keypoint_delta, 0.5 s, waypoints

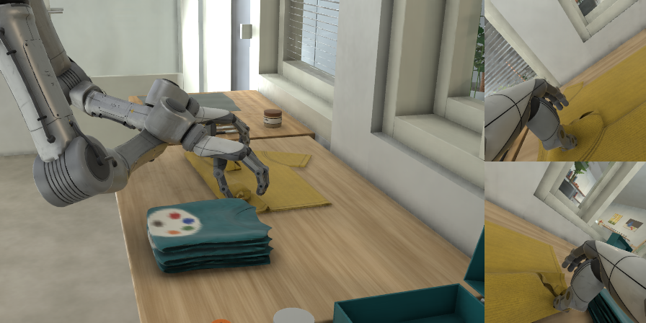R 12 491 1215, 33 94 -8, 91 -34 -24, 62, tips 12 12 134, 25 89 136, 6 90 135, -11 90 131. L -25 490 1492, 32 94 12, -88 34 -33, 61, tips 12 -12 134, 25 -89 135, 7 -90 136, -12 -90 131. Base. Camera 532, 0 33 94, 100 -1 0

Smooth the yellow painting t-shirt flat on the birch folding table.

R530500490504499499496501501t501501500i500500500m500499500r500500500 L535500515504498501496502499t500500500m500501500r500500500 B500500500
